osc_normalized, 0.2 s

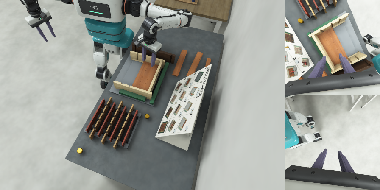R 328 -272 198, 0 0 -100, 87 -50 0, 47. L 341 401 186, 0 0 -100, -42 -91 0, 56. Base. Camera 1049 561 1021, -49 -14 -86, -27 96 0

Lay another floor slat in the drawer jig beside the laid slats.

[0.000, 0.000, 0.000, 0.000, 0.000, 0.000, 0.26, 0.000, 0.000, 0.000, 0.000, 0.000, 0.000, 0.13, 0.000, 0.000, 0.029]
